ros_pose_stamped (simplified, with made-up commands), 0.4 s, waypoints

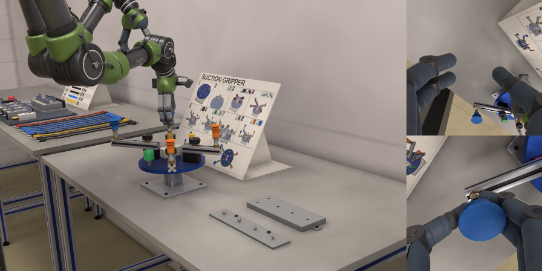R 470 145 153, -3 -9 -100, -50 -86 9, 4, tips 0 -9 141, 12 13 145, -12 10 144. L 430 348 346, 0 0 -100, 81 -58 0, 40, tips 0 29 146, 12 -28 147, -12 -28 147. Base. Camera 76 -1347 490, 31 92 -25, 94 -33 -5
right_pose: {position: {x: 0.4698, y: 0.1447, z: 0.1525}, orientation: {x: 0.964, y: -0.261, z: -0.003, w: 0.045}}
right_gripper: {position: 0.0038}
right_thumb: {thumb_x: 0.0000, thumb_y: -0.0091, thumb_z: 0.1407}
right_index: {index_x: 0.0115, index_y: 0.0131, index_z: 0.1446}
right_middle: {middle_x: -0.0115, middle_y: 0.0103, middle_z: 0.1436}
left_pose: {position: {x: 0.4295, y: 0.3477, z: 0.3456}, orientation: {x: 0.889, y: 0.457, z: -0.002, w: 0.002}}
left_gripper: {position: 0.0403}
left_thumb: {thumb_x: 0.0000, thumb_y: 0.0293, thumb_z: 0.1456}
left_index: {index_x: 0.0115, index_y: -0.0281, index_z: 0.1469}
left_middle: {middle_x: -0.0115, middle_y: -0.0282, middle_z: 0.1466}
base: {forward: 0.0000, left: 0.0000, turn_left: 0.000}

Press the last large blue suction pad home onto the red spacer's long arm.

right_pose: {position: {x: 0.4693, y: 0.1448, z: 0.1524}, orientation: {x: 0.964, y: -0.262, z: -0.003, w: 0.045}}
right_gripper: {position: 0.0074}
right_thumb: {thumb_x: 0.0000, thumb_y: -0.0119, thumb_z: 0.1410}
right_index: {index_x: 0.0115, index_y: 0.0157, index_z: 0.1448}
right_middle: {middle_x: -0.0115, middle_y: 0.0127, middle_z: 0.1438}
left_pose: {position: {x: 0.4295, y: 0.3476, z: 0.3456}, orientation: {x: 0.889, y: 0.457, z: -0.002, w: 0.001}}
left_gripper: {position: 0.0408}
left_thumb: {thumb_x: 0.0000, thumb_y: 0.0295, thumb_z: 0.1456}
left_index: {index_x: 0.0115, index_y: -0.0282, index_z: 0.1468}
left_middle: {middle_x: -0.0115, middle_y: -0.0285, middle_z: 0.1467}
